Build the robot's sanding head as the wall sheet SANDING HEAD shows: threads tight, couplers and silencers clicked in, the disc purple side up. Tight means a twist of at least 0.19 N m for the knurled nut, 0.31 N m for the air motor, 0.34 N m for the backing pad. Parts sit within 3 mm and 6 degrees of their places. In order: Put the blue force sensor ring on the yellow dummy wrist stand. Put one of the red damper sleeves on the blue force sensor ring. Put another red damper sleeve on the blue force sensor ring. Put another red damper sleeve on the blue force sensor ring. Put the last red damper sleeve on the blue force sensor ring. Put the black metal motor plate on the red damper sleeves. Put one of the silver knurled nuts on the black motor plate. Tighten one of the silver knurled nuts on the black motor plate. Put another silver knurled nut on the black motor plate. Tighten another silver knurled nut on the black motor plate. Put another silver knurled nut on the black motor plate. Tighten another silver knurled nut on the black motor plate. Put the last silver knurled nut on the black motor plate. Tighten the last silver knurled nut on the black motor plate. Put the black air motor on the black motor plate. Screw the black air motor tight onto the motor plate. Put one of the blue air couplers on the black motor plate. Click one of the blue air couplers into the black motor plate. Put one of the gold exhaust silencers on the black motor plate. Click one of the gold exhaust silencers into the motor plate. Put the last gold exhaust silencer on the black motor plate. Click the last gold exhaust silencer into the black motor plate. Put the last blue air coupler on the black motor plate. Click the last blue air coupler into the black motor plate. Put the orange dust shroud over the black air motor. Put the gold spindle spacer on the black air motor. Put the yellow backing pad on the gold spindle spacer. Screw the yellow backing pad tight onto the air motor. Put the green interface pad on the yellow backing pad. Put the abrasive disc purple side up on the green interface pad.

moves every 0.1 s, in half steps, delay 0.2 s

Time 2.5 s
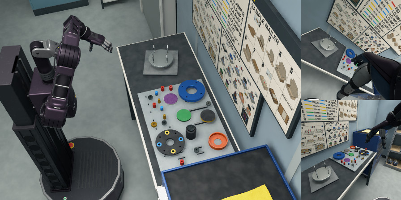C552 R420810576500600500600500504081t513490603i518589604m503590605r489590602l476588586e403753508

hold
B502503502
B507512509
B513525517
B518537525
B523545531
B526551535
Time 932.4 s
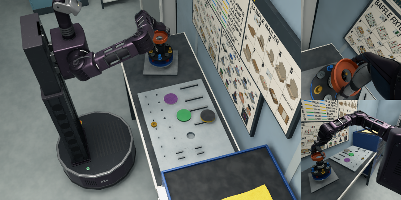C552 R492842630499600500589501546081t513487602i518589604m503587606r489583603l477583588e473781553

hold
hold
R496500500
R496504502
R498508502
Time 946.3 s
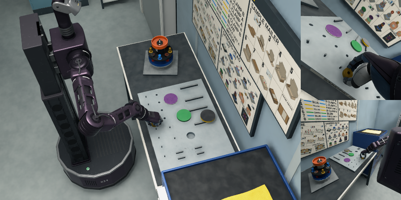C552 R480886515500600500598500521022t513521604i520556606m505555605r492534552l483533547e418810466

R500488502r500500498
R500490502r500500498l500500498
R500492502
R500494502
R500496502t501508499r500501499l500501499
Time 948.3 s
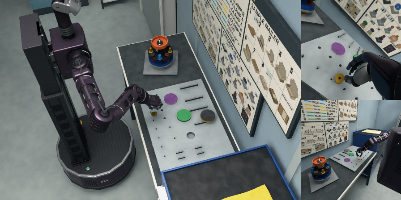C552 R482874534500600500597500526011t513528603i520552604m505552604r491535547l482535543e432808470

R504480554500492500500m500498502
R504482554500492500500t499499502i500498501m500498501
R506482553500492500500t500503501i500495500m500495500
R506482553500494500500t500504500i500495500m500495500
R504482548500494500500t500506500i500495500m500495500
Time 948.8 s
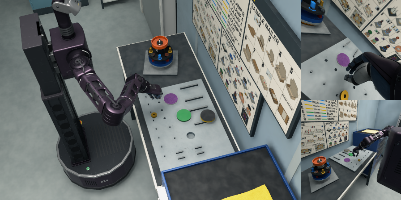C552 R483869548500600500595500533006t513529605i520548605m505548605r491533555l482533550e444806477

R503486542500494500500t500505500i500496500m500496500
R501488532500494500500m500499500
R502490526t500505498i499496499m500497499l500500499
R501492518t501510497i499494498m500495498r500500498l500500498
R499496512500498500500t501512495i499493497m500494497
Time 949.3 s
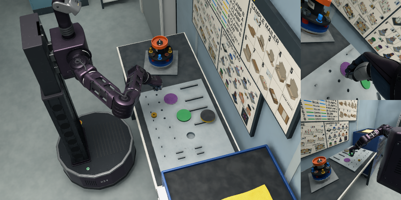C552 R484866557500600500593500537000t513535605i520543606m505543605r491533555l482533550e453804484

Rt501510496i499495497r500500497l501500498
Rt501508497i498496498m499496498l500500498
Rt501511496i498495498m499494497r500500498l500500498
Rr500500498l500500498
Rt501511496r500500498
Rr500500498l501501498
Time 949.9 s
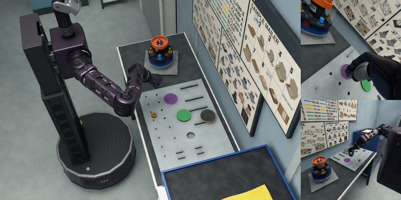C552 R485865559500600500593500538000t513537604i520542605m506541605r491533551l482533546e454804484

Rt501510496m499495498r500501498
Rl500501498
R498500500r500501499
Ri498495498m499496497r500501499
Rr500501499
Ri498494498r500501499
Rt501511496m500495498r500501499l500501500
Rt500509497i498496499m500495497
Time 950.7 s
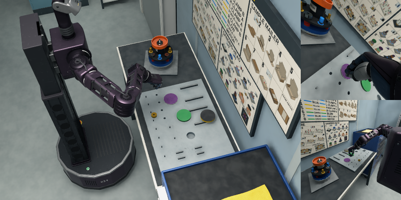C552 R484865558500600500593500538000t513537604i520542605m505541605r492535548l482534543e454804484

Rt500497501i500507502m499493493
Rt499477503i500525503m498489479r500500501l500500501
Rt498461501i496537501m500493466r500498505l501499503
Rt498460498i493537497m501501469r500499504l501498505
Rt501472496r500499506l501497504
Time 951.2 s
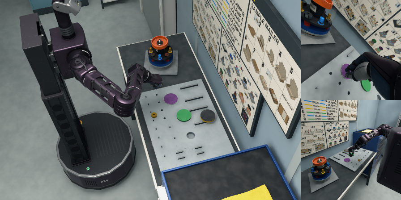C552 R484865558500600500593500538007t513525607i520557609m504532590r492536548l482535544e454804484

Rt501487497i496512496l500499504
Rm500501497l500500502
Rm500501497
R498500500t500501500i500502499
R497502494t500501500
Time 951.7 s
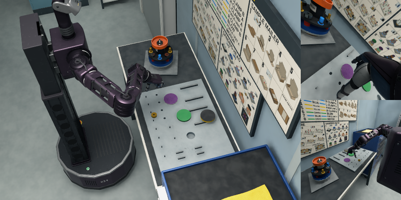C552 R484865558500600500593500538058t513490603i513586605m505536563r492534555l482533550e454804484

R495508484500502500500t500504501i500499500
R494514471
R493520459500502500500t500507499i499497499
R492526449500504500500t500506497
R493528443t500507495i500492490
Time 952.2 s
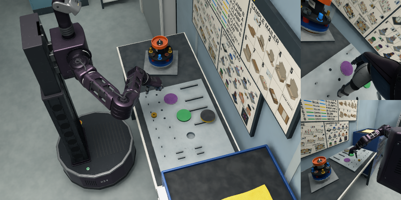C552 R484868553500600500593500537051t513495604i513581606m505536562r492534555l482533550e448806480

R493528439500504500500t500505494i500497494
R493528441t500510489i501491488
R492530445500504500500t500504498i500499501
R492530453t500501497i500499497
R493532461t500502496i500498495
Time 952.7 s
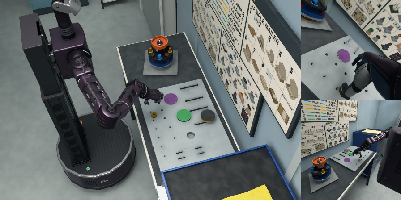C552 R482875539499600500594500534034t513507595i513571595m505536562r492534555l482533550e437808472

R494530471i500498494
R498526480t499503497i500497497
R497520486i500499500
R499514492t500505500i501496499m500500498r500500499l500500499
R500508496t500502500i500498500m500501500r500500501l500500501
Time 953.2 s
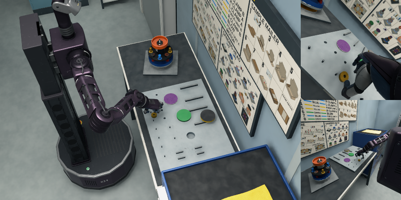C552 R480883530499600500594500533029t513510591i513568592m505536562r492534555l482533550e429809469

Rt501504499i501495499m500500499r500500499l500500499
Rt501499500i500501500m500500501r500500501l500500501
Rt500498500
hold
hold
R500502502
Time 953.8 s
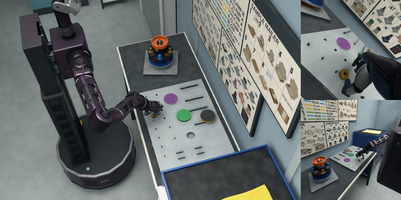C552 R481884529499600500594500533027t513512591i513567591m505536562r492534556l482533550e429809469

R500504502
R500508502
R500510502
R500514502
R500516502
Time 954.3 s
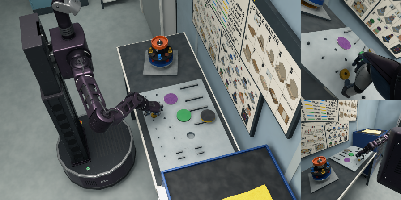C552 R481885530499600500594500533028t513512591i513567591m505536562r492534556l482533550e429810469

R500518504
R500518504
R500516502
R500514500
R498512500
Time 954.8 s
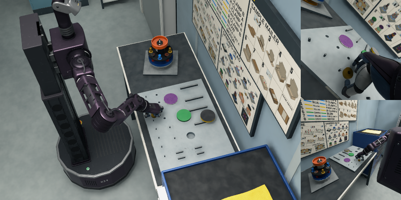C552 R481890530499600500594501533028t513512591i513567591m505536562r492534556l482533550e432811470

R498508502
R500506502
hold
hold
Rt500505500i500495500
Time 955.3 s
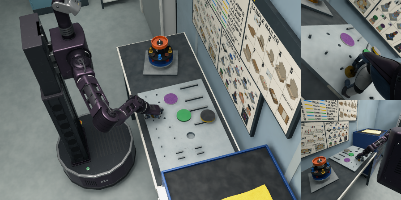C552 R481892530499600500594500533028t513512590i513567591m505536562r492534556l482533550e433811471

hold
Rt501504500
Rt501502500i501495501
hold
Rt500501500i500495501
Rt500502500i500495500
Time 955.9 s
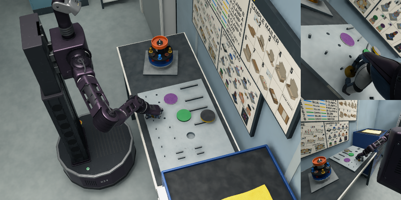C552 R481892530500600500594500533019t514517591i514560591m505536562r492534556l482533550e433811471

Rt500504500i500495500
Rt500504500i500497500
Rt500501499r500500499l500500499
Rt501503498i501496498m500500498r500500497l500500498
Rm500500497
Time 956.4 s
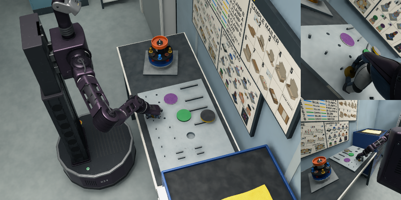C552 R481892530500600500594500533015t514519591i514556592m505536562r492534556l482533550e433811471

Rt501504499i501495498r500500498l501500498
R500498502t500503499m500500497r500500498l501500498
R500494502r500500498
R500492502m500500497r500500498l500500498
R500490502
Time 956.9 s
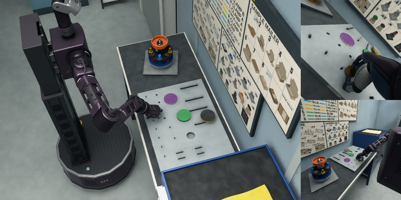C552 R481892530499600500594501533014t515520591i515556591m505537558r492534552l483533547e433811471

R498488502m500500497r500500498l500500498
R498488502
R500486502
R500488502
R500490502
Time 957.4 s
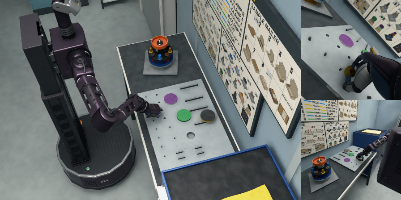C552 R480889530499600500594500533014t515520591i515556591m505537554r492534549l483533545e431810470

R500492502
R500494502
R500496502
hold
R500498502
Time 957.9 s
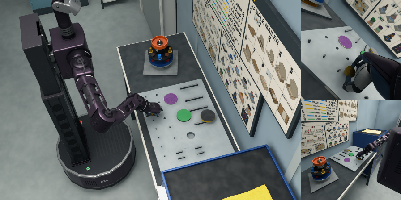C552 R481887530499600500594500533014t515520591i515556591m505537554r492534549l483533545e431810470

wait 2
R500496504
R499492508
R501488514
R500484520
R502482526
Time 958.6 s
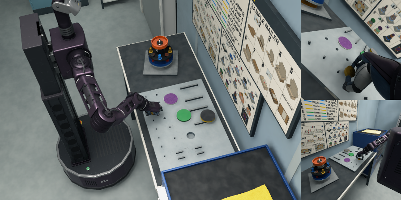C552 R481886531499600500594500533014t515520591i515556591m505537554r492534549l483533545e431810470

R501480534
R501482538498498500500
R501486538500496500500
R503490540500496500500
R505492541500496500500
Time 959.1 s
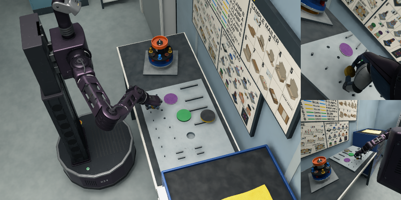C552 R481882538499600500594501534014t515520591i515556591m505537554r492534549l482533545e436810472

R503492540500496500500
R501490540500496500500t499502499i501495499m500501500r500501499l500501500
R501490540500496500500
R501490540500494498500
R501490540
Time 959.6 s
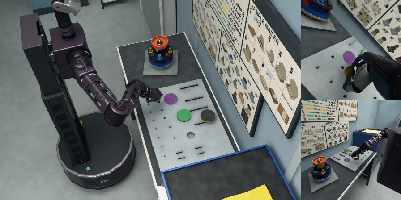C552 R482879549499600500593501537014t514520591i515557592m505537554r492535549l482534544e446811478

R501492540500496500500
R501492536500496500500
R501492532500496500500
R500492526
R500496520500498500500
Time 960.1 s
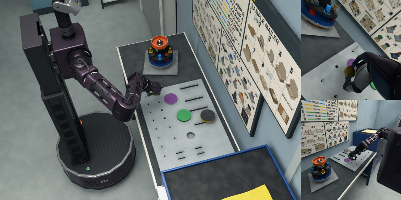C552 R483877558500600500591500541014t514520591i515557592m505537554r492535549l482534544e453811484

R501496514
R501498510
hold
hold
R498498502
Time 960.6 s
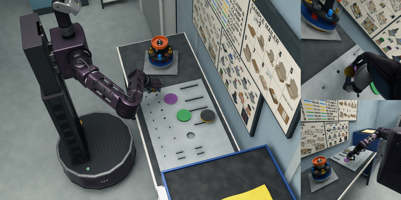C552 R483877561500600500591500542014t514520591i515557592m505537554r492535549l482534544e456811487

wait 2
R500496504
R501492510500498500500
R503486518
R502480526500498500500
R503476532500496500500
R503472538
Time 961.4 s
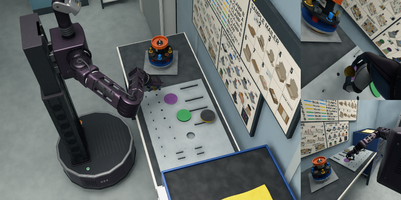C552 R484874564500600500590500543014t514520591i515557592m505537554r492535549l482534544e458810489

R505470541500496500500
R505468541498496500500
R505470539498496500500
R503468538500496500500
R503470538500496500500
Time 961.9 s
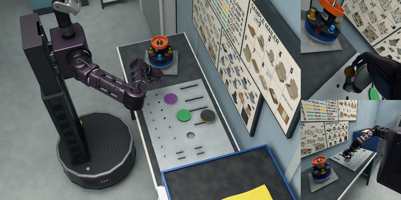C552 R485867574500600500589500546014t514520591i515556592m505537554r492535549l482534544e464807497

R505470539500496500500
R505470541500496500500
R503468540500494500500
R503468540
R503470540500496498500
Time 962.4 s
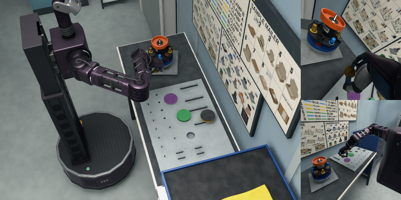C552 R487859583499600500587501550014t514520591i515556592m505537554r492535549l482534544e469803505

R505470539500496498500
R505470539500496500500
R503470538502496500500
R503468538502496500500
R503468538500496500500e507474533
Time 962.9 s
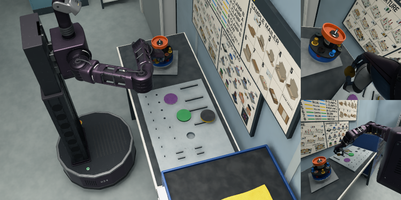C552 R488852593500600500585500553014t514520591i515556592m505537554r492535549l482534544e473798513

R505470541500494500500
R505480543
R504488546502494500500
R504494548502494500500
R504498548502494500500
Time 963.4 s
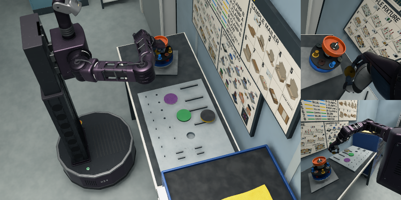C552 R490846603499600500583500556014t514520591i515556592m505537554r492535549l482534544e475794522

R504498548502494500500
R504498548502494500500
R504496548502494500500
R504496548502494498500
R504496548502496498500
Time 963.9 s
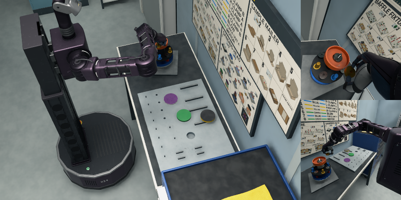C552 R491846614498600502580500560014t514520591i515556592m505537554r492535549l482534544e477794531

R504498548502496500500
R500500544502496500500
R497504538
R496506528
R496506520
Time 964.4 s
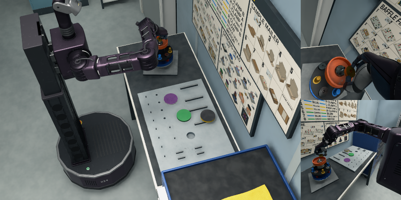C552 R493846627498600503577499563014t514520591i515556592m505537554r492535549l482534544e478795543

R497506512
R500504506
R498502502
hold
hold
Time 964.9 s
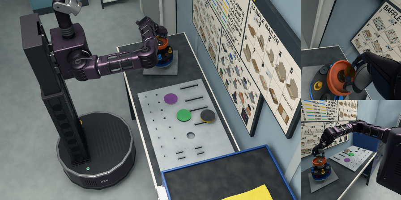C552 R493847629498600503577499563014t514520591i515556592m505537554r492535549l482534544e478797545

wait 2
R498500500
R498502500
R498504500
R498504502
R496506502
R496506502
